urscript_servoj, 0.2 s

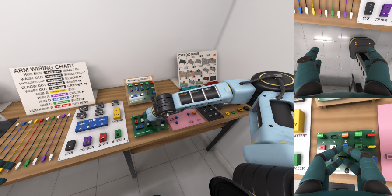R joints 113 58 -120 131 -116 63 -3, 463 -173 859, 48 7 -88, -8 -99 -12, 0, tips 19 -7 130, 19 7 130, -19 6 129, -19 -8 130. L joints 101 90 -74 125 -74 112 -52, 333 359 991, 0 0 -100, 0 -100 0, 112, tips 19 66 131, 19 -66 131, -19 -66 131, -19 66 131. Torso joints 592. Base. Camera 132 -29 1303, 72 -27 -63, -35 -94 0
servoj([1.9778, 1.0086, -2.0948, 2.2913, -2.0178, 1.0978, -0.0569]) # right
rq_move(255) # right
set_thumb([0.019, -0.007, 0.130]) # right
set_index([0.019, 0.007, 0.130]) # right
set_middle([-0.019, 0.006, 0.129]) # right
set_ring([-0.019, -0.008, 0.130]) # right
servoj([1.7674, 1.5741, -1.2999, 2.1854, -1.2878, 1.9485, -0.9051]) # left
rq_move(0) # left
set_thumb([0.019, 0.066, 0.131]) # left
set_index([0.019, -0.066, 0.131]) # left
set_middle([-0.019, -0.066, 0.131]) # left
set_ring([-0.019, 0.066, 0.131]) # left
set_torso([0.592])
set_base([0.000, 0.000, 0.0000])

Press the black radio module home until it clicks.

servoj([1.9597, 1.0057, -2.1030, 2.2894, -2.0431, 1.0887, -0.0441]) # right
rq_move(253) # right
set_thumb([0.019, -0.009, 0.131]) # right
set_index([0.019, 0.008, 0.131]) # right
set_middle([-0.019, 0.009, 0.131]) # right
set_ring([-0.019, -0.009, 0.131]) # right
servoj([1.7675, 1.5744, -1.2998, 2.1863, -1.2880, 1.9486, -0.9050]) # left
set_base([0.000, 0.000, 0.0001])
